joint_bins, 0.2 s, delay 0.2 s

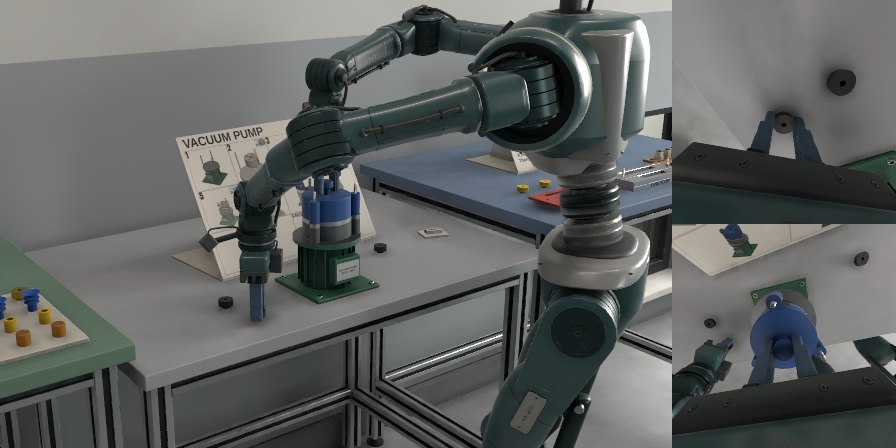R joints 97 6 -103 83 -82 79 106, 450 40 201, 0 0 -100, -50 -87 0, 25. L joints 78 38 -111 80 -96 61 67, 497 239 16, 0 1 -100, 37 -93 -1, 26. Torso joints 460. Base. Camera -211 1540 655, 37 -87 -31, -92 -39 0

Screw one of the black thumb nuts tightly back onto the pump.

128 128 128 128 128 128 128 115 128 128 128 128 128 128 128 0 128 128 128 128
